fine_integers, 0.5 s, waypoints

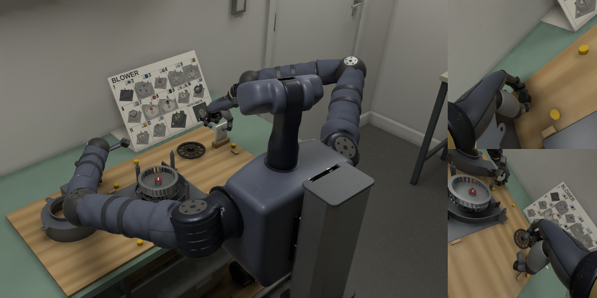R 542 -196 184, 0 0 -100, 83 56 0, 18, tips 17 23 106, 17 70 108, 6 43 74, -10 40 66, -21 39 60. L 725 191 30, 0 0 -100, -100 1 0, 21, tips 15 -28 124, 24 -64 126, 6 -64 125, -10 -41 58, -21 -41 53. Base. Camera -538 649 1050, 64 -52 -57, -62 -79 2
54230,-19576,18377,14658,27772,17,1828,1713,2345,10637,1720,6998,10755,625,4347,7422,-1017,4036,6599,-2116,3891,5976,72486,19081,2973,-22090,22324,22,2051,1520,-2848,12388,2356,-6383,12551,614,-6416,12503,-969,-4054,5846,-2131,-4066,5277,0,0,0

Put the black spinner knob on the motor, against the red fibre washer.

54226,-19575,18379,14644,27775,46,1872,1674,2347,10695,1718,7004,10751,626,4348,7433,-1032,4019,6538,-2114,3873,5931,70061,17444,9173,-23564,20757,7,597,1601,-3844,12129,2276,-5809,12366,624,-5938,12335,-971,-4178,5601,-2126,-4160,5126,1,-1,-1
